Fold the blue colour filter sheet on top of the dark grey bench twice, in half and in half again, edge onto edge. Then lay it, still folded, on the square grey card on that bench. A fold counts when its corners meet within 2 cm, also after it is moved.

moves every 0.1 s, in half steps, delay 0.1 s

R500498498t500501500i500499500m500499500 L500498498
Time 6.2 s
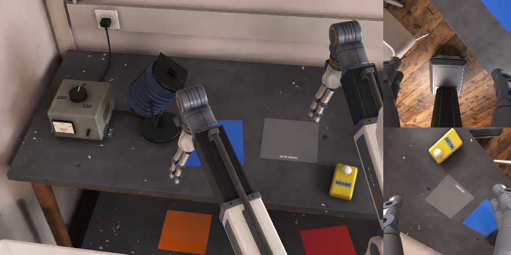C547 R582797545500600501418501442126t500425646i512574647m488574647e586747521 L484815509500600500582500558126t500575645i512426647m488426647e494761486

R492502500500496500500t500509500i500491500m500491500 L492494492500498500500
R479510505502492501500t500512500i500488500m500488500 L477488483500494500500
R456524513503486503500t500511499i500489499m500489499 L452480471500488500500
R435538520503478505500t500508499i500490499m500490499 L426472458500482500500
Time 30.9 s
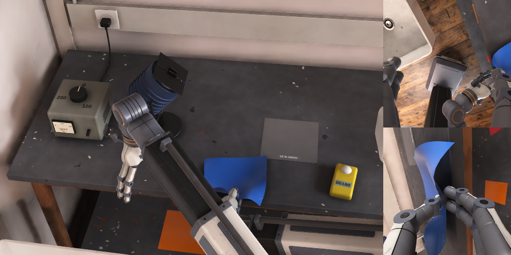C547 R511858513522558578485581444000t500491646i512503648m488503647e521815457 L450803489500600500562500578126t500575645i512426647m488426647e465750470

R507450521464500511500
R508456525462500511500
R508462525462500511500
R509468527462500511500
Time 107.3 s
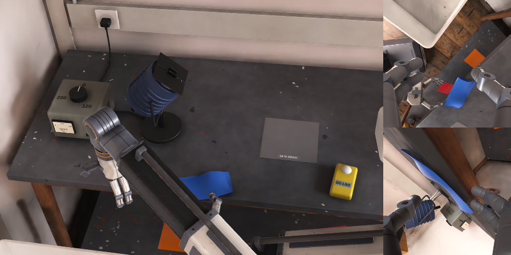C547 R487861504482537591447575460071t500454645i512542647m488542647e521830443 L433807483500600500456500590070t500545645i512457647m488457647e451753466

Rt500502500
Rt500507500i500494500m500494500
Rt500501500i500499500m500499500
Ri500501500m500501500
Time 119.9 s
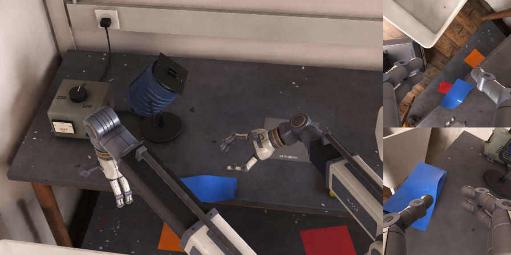C547 R507846541412547499480465592040t500471646i512528646m488528646e570813518 L433807483500600500456500590070t500545645i512457647m488457647e451753466

R489500497
R478502495
R470502497500500502500
R464504496
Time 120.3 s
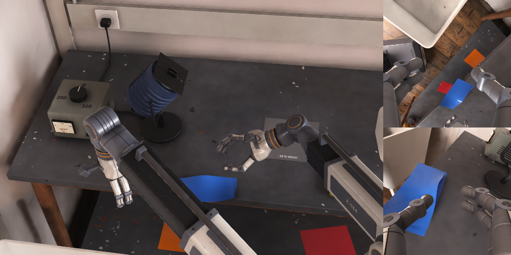C547 R503846541411546499480465592040t500471646i512528646m488528646e567814518 L433807483500600500456500590070t500545645i512457647m488457647e451753466

R464504495499500504500
R466504494
R466506494
R466510496500500502500
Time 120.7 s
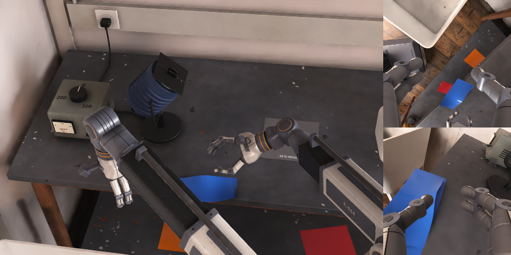C547 R496848540411545498481465592040t500471646i512528646m488528646e561816518 L433807483500600500456500590070t500545645i512457647m488457647e451753466

R470514497
R481522498
R492528500
R499528502
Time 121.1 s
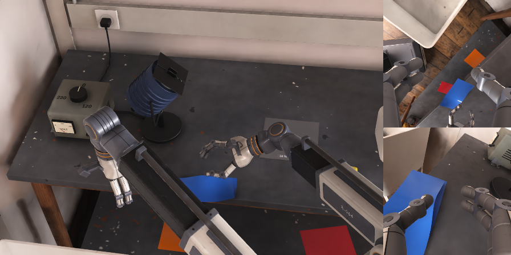C547 R491853540410544498481465592040t500471646i512528646m488528646e557820519 L433807483500600500456500590070t500545645i512457647m488457647e451753466

R503526505
R508522506
R508516506
R507512504
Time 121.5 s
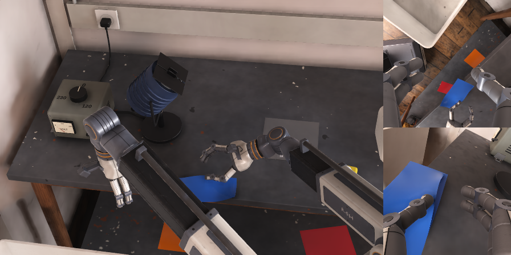C547 R492858541410544498481465592040t500471646i512528646m488528646e558824520 L433807483500600500456500590070t500545645i512457647m488457647e451753466

R507510504
hold
R504502501
hold
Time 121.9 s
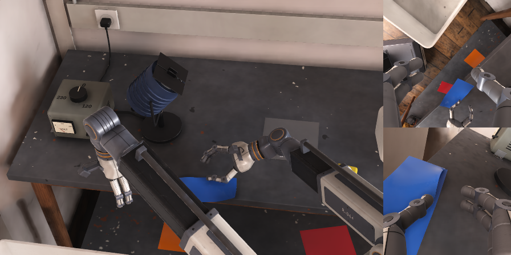C547 R492860542410544498481465592040t500471646i512528646m488528646e558826521 L433807483500600500456500590070t500545645i512457647m488457647e451753466

hold
hold
R500488498
R495476497
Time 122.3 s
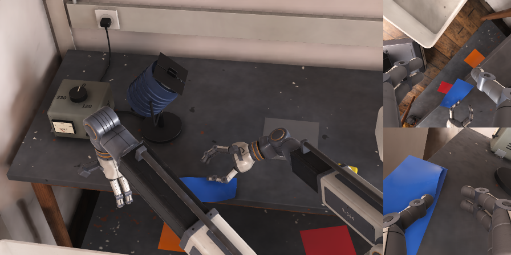C547 R493859542410544498481465592040t500471646i512528646m488528646e558826521 L433807483500600500456500590070t500545645i512457647m488457647e451753466

R484466496
R472462495
R458468496
R448480496
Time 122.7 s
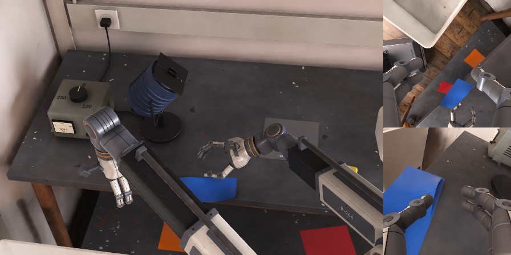C547 R487853542410544498481465592040t500471646i512528646m488528646e554820521 L433807483500600500456500590070t500545645i512457647m488457647e451753466

R444490499
R444496499
R444502499
R448508498
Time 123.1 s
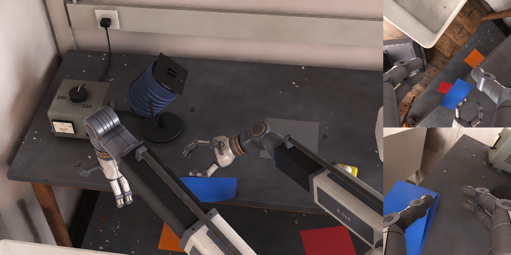C547 R475852542410544498481465592040t500471646i512528646m488528646e543820522 L433807483500600500456500590070t500545645i512457647m488457647e451753466

R463522499
R480534501
R498530500
R512518499
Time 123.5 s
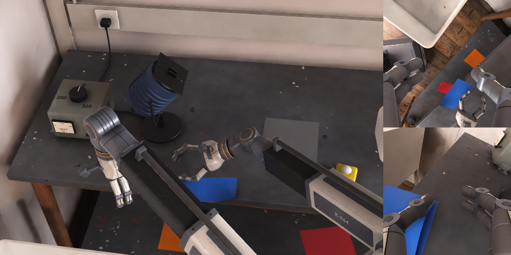C547 R470858542410544498481465592040t500471646i512528646m488528646e539825522 L433807483500600500456500590070t500545645i512457647m488457647e451753466

R522506499
R524502498
R526498498
R529498499
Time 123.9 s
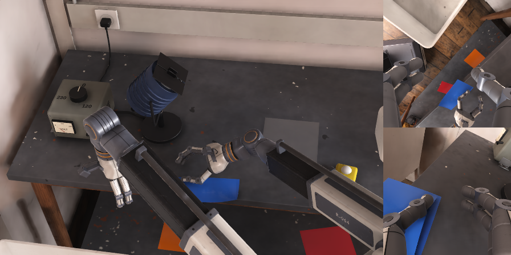C547 R474860542410544498481465592040t500471646i512528646m488528646e542827522 L433807483500600500456500590070t500545645i512457647m488457647e451753466

R531498499
R528498497
R528496497
R529496499
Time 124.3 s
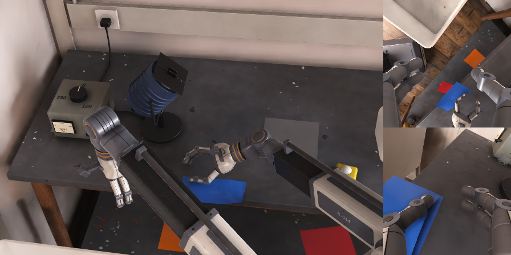C547 R480860542410544498481465592040t500471646i512528646m488528646e547826521 L433807483500600500456500590070t500545645i512457647m488457647e451753466

R529498499
R529498499
R531496499
R529496499
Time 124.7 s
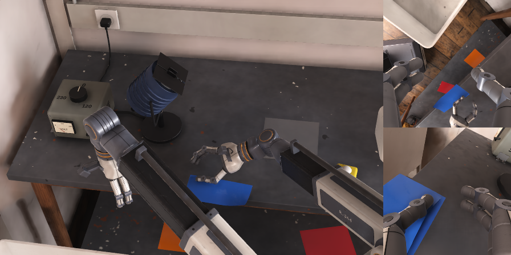C547 R486860542410544498481465592040t500471646i512528646m488528646e553826521 L433807483500600500456500590070t500545645i512457647m488457647e451753466

R528498497
R529498499
R526498498
R522496499
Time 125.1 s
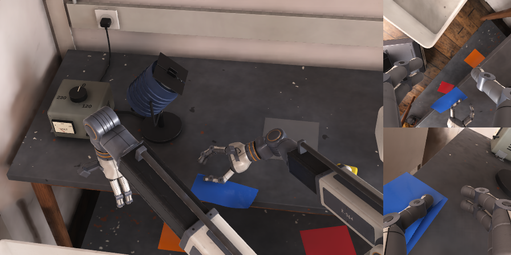C547 R491860542410544498481465592040t500471646i512528646m488528646e557826521 L433807483500600500456500590070t500545645i512457647m488457647e451753466

R516496500
R510496500
hold
R501498498
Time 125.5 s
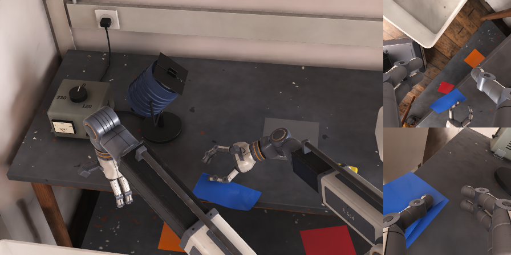C547 R493860542410544498481465592040t500471646i512528646m488528646e559826521 L433807483500600500456500590070t500545645i512457647m488457647e451753466

hold
hold
R502500500 L510504506505504503500t500496500i500504500m500504500
R502504500 L521512518510508506500t500488500i500512500m500512500
R501506498 L538526530518514508500t500488500i500512500m500512500
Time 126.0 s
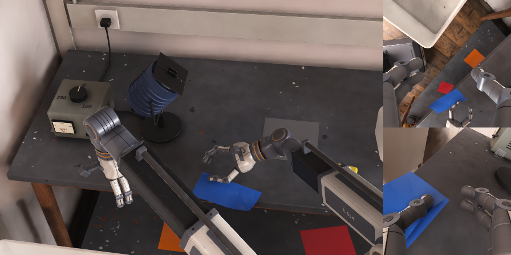C547 R494860542410544498481465592040t500471646i512528646m488528646e559827521 L434808484499600502458497591066t500543646i512459647m488459647e454755465

R500504498 L551536539527518510500t500488500i500512500m500512500
R495500497 L556540544531522511500t500496499i500503499m500503499
R489500499 L556542544531522511500t500485496i500511497m500511497
R479500497 L558544541533522508500t500498500i500502500m500502500
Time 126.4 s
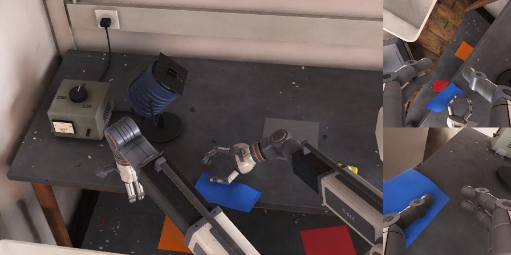C547 R493861542410544498481465592039t500472645i512528646m488528646e558827521 L444815493493598521471478593042t500530645i512471646m488471646e466764461

R470500497 L557544540533520508500t500488497i500510498m500510498
R464498496t500498500 L556544536534520506500t500503502i500499502m500499502
R462498497 L556546534534520506500
R462498497 L554548528536520504500
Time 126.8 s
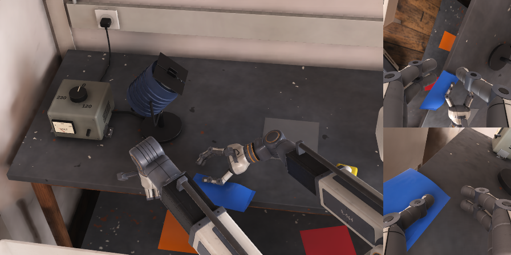C547 R487861542410544498481465592039t500472645i512528646m488528646e553827521 L456825502493590544486456588029t500523644i512476646m488476646e477776454

R464500496 L553550524536520504500
R462500497 L551552516535518502500i500499500m500499500
R462500497t500498501 L552554510535518502500
R462498497t500497501 L550560504537516499500
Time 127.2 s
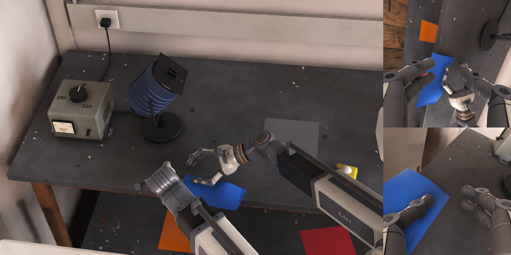C547 R479861541410544498481465592039t500472645i512528646m488528646e546828521 L467836507498576565498435576035t500527646i512474647m488474647e484792446

R464498496 L548568503537514499500
R466500496 L540574503534512498500
R468500496 L532578503533510498500
R477500497 L522578499528508497500
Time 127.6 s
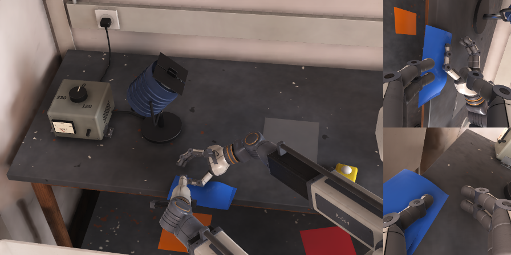C547 R472861541410544498481465592040t500471645i512528646m488528646e540828521 L476850508506557582504418557035t500527646i512474647m488474647e488813439

R485500499 L519572495522504499500
R493500498 L515554492514502499500
R498500499 L512534491508502500500
R500500498 L507514494
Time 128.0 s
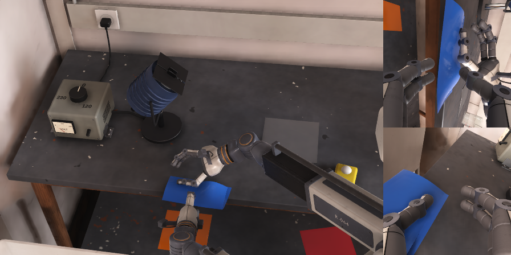C547 R469861541410544498481465592040t500471645i512528646m488528646e538828521 L479864508509545589504411545035t500527646i512474647m488474647e489827435

L503502497502500500500
hold
hold
hold
